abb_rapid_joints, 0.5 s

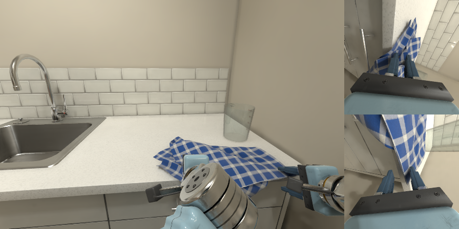R joints -68 44 -11 65 37 38 43, 340 416 899, 6 87 -49, 3 49 87, 44. L joints 43 -71 11 129 -51 65 -41, 56 435 936, 3 89 -46, 2 46 89, 20. Torso joints 251. Camera -21 94 1201, 9 95 -29, 100 -9 0
T_ROB_R: MoveAbsJ [-68.4,44.0,-11.3,65.4,37.1,37.8,42.9], vmax, fine, tool0;
T_ROB_R: g_MoveTo 43.8;
T_ROB_L: MoveAbsJ [42.9,-71.5,10.6,128.9,-51.3,65.3,-40.8], vmax, fine, tool0;
T_ROB_L: g_MoveTo 19.7;
Set_torso [251.1];

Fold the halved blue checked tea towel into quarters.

T_ROB_R: MoveAbsJ [-69.1,43.5,-11.4,66.4,36.9,37.2,43.3], vmax, fine, tool0;
T_ROB_R: g_MoveTo 43.6;
T_ROB_L: MoveAbsJ [42.9,-71.4,10.4,128.9,-51.3,65.4,-40.8], vmax, fine, tool0;
T_ROB_L: g_MoveTo 20.5;
